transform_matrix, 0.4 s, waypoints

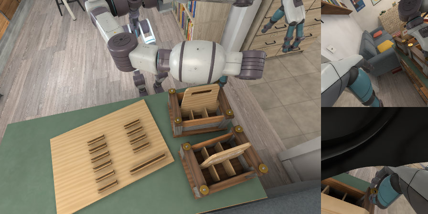R 718 231 919, 0 0 -100, -94 34 0, 17, tips 22 37 153, 34 73 154, 9 77 154. L 679 498 1046, 0 1 -100, -100 -1 0, 119, tips 21 14 152, 30 -130 154, 6 -130 154. Camera 1088 -155 1523, -49 11 -86, 34 94 -7
right matrix: -0.340 -0.940 0.001 0.718 -0.940 0.340 0.004 0.231 -0.004 0.000 -1.000 0.919; gripper: 0.017; thumb: 0.022 0.037 0.153; index: 0.034 0.073 0.154; middle: 0.009 0.077 0.154
left matrix: 0.006 -1.000 0.003 0.679 -1.000 -0.006 0.006 0.498 -0.006 -0.003 -1.000 1.046; gripper: 0.119; thumb: 0.021 0.014 0.152; index: 0.030 -0.130 0.154; middle: 0.006 -0.130 0.154

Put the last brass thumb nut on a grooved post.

right matrix: -0.332 -0.943 -0.006 0.718 -0.943 0.332 -0.006 0.231 0.008 0.003 -1.000 0.915; gripper: 0.003; thumb: 0.024 0.070 0.140; index: 0.031 0.058 0.148; middle: 0.008 0.061 0.147
left matrix: 0.000 -1.000 0.000 0.680 -1.000 0.000 0.000 0.498 0.000 0.000 -1.000 1.046
